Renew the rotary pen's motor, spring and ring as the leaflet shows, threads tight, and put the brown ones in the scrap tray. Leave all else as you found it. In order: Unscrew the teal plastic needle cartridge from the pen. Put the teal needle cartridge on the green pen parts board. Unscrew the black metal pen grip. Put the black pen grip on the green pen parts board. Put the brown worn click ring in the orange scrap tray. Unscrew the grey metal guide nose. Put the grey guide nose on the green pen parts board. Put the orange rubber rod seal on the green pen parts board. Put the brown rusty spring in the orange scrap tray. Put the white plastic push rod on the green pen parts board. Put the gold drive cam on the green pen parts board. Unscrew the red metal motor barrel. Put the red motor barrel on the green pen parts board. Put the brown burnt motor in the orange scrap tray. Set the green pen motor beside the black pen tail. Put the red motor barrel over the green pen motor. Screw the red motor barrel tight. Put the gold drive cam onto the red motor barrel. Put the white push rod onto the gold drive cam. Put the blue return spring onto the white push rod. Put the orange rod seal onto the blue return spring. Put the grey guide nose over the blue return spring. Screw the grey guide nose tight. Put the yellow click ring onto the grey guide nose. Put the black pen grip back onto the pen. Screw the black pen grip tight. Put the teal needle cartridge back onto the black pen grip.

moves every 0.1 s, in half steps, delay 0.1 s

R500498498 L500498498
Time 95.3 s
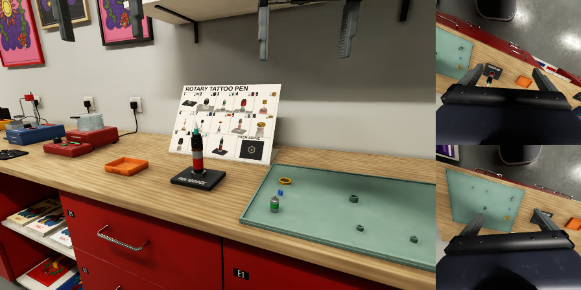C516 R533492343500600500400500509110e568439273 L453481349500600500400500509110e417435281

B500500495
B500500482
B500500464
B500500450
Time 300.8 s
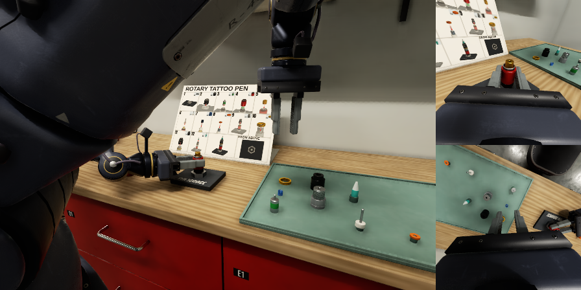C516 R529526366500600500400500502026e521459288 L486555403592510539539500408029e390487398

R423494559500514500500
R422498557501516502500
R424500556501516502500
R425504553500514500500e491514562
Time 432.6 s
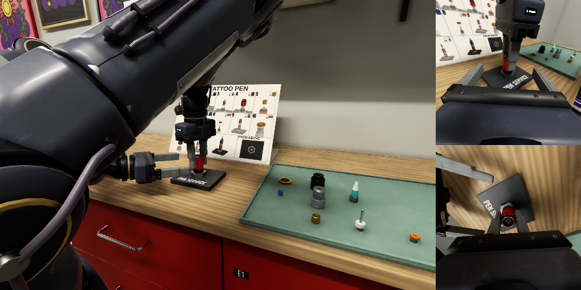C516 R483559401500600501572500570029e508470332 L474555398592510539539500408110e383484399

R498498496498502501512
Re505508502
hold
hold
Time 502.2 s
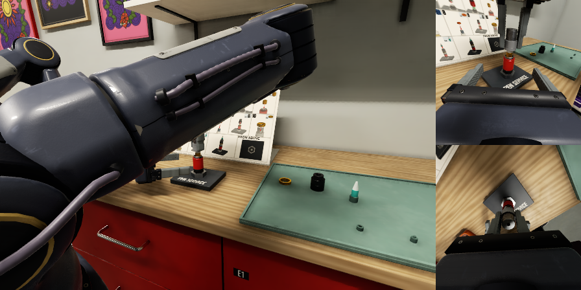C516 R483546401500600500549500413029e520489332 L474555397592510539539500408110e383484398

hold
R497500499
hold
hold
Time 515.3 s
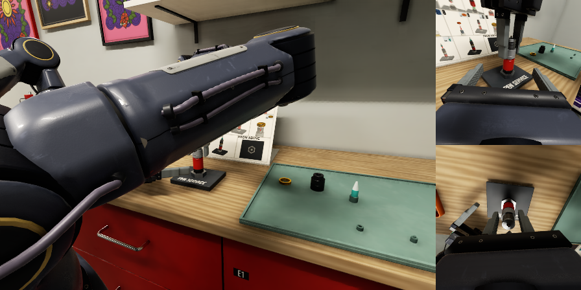C516 R483550401500600500600500494042e522495333 L474554397592510539539500408110e383484399

R499500498500466500500
hold
hold
R499498498500502500460
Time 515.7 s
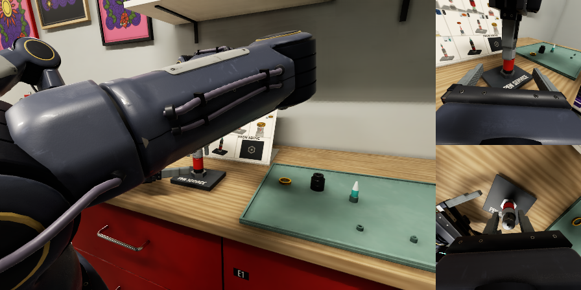C516 R483551401500600500599500516042e522496333 L474555397592510539539500408110e383484399

R499498498500500500460
R499498498500500500460
hold
hold
R499498498502500499470
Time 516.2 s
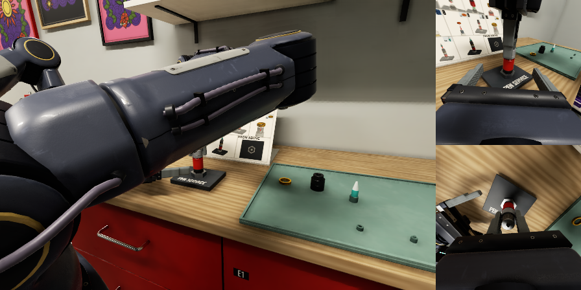C516 R483550401500600500599501515029e522495333 L474555397592510539539500408110e383484399

hold
hold
hold
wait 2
R499500498500516500500
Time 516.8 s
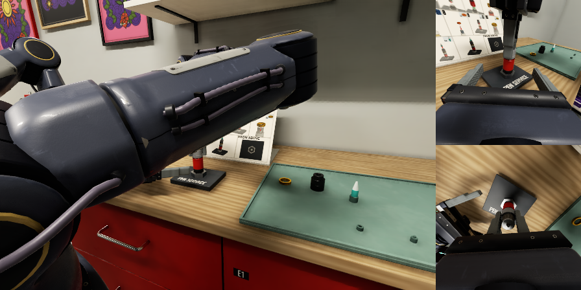C516 R483550401500600500599500515029e522495333 L474555397592510539539500408110e383484399

R499502498500532500500e499504503
R499502498499540498500
R499502498499546498500
R499502498500562500500e498498501
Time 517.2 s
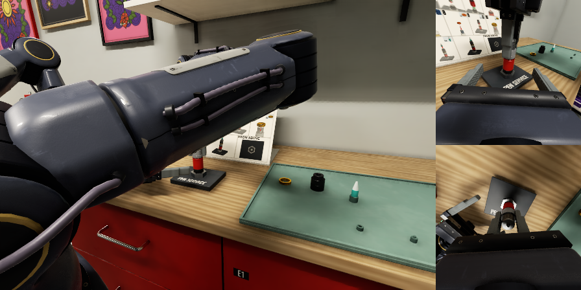C516 R483550401500600500600500492029e521495333 L474555397592510539539500408110e383484399

R499502498500580500500
R499502498500588500500e498492501
R499502498499590498500
R499502498499590498500e496492502
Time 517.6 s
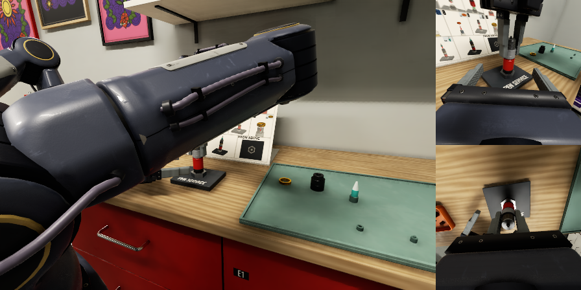C516 R483551401499600500579501439029e521492332 L474554397592510539539500408110e383484399

R499502498499590498500
R499502498500590500500
R498502496500590500500e496490500
R498502496500590500500
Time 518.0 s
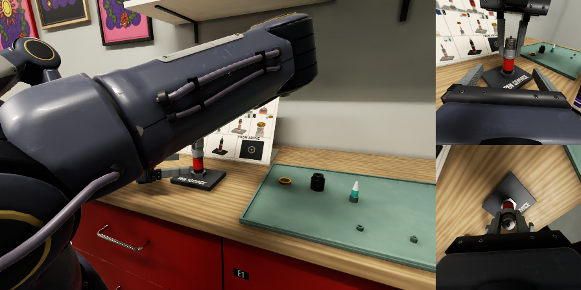C516 R483551401500600500525501403029e520490332 L474555397592510539539500408110e383484399

R498500496498590501500
R498500496498588501500e494490502
R498500496497588499500
R498500496498590501500e494490502
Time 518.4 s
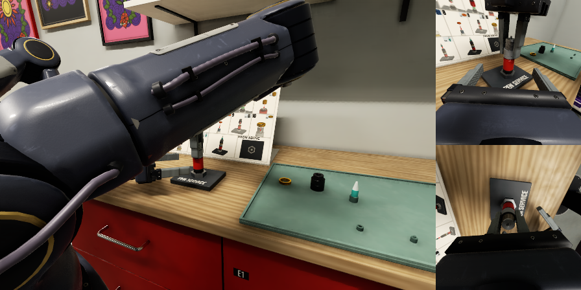C516 R483551401500600501460501409029e519487332 L474555397592510539539500408110e383484399

R498500496498588501500
R498500496498588501500e493490503
R497500497498590501500
R497500497498590501500
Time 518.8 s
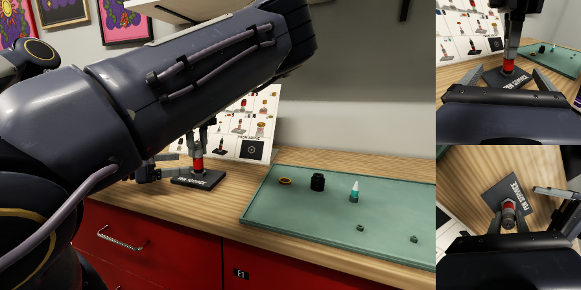C516 R483551401500600500412500452029e518483331 L474555398592510539539500408110e383484399

R497500497500588500500e492490501
R497500497500588500500
R497498497499588503500
R497500497499590503500e492486501
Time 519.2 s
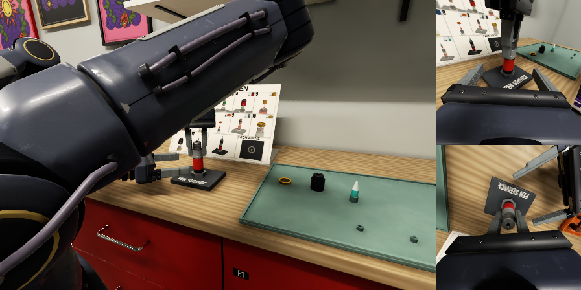C516 R483551401501600500401500517029e516480331 L474555397592510539539500408110e383484398

R497500497500588500500
R497500497500588500500e492488501
R497500499500588500500
R498500496501590502500
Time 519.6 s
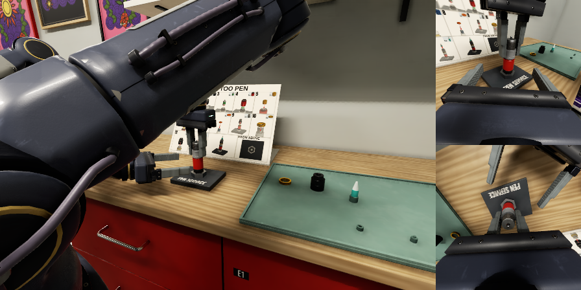C516 R483551401500600500432500574029e514476331 L474555397592510539539500408110e383484399

R498500496501588502500e491488499
R497500499500590500500
R497500499498590501500
R497500499500590500500e488488503
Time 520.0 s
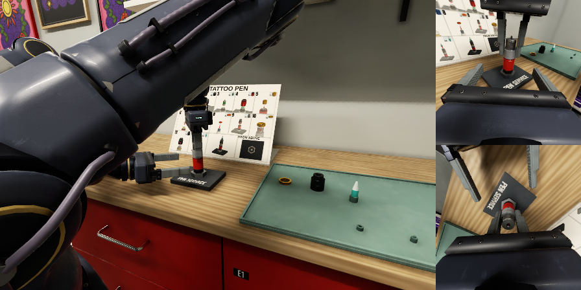C516 R483551401500600500492500600029e511472331 L474555397592510539539500408110e383484398

R497500497500588500500
R498500496500590500500
R499500498500586500500e487486501
R499500498500570500500
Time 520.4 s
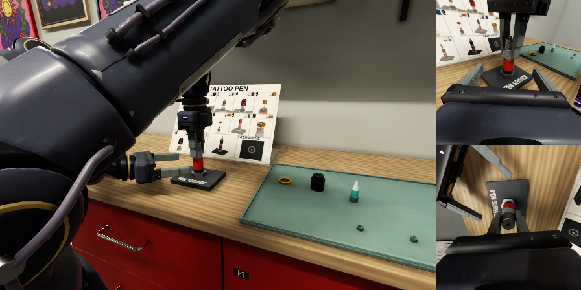C516 R483551401500600500554500584029e508469330 L474555397592510539539500408110e383484398

R499500498500552500500
R499498498500528500500
hold
hold
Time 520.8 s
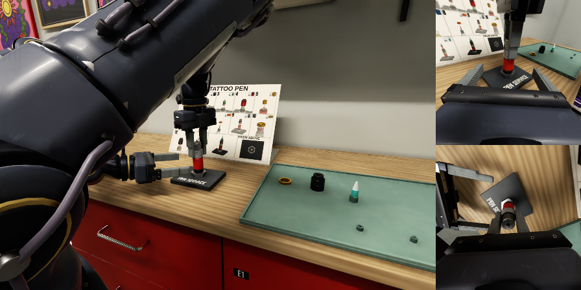C516 R483551401500600500578500563029e507467330 L474555398592510539539500408110e383484399

R499498498500500500515
R499498498500500500513
hold
hold
hold
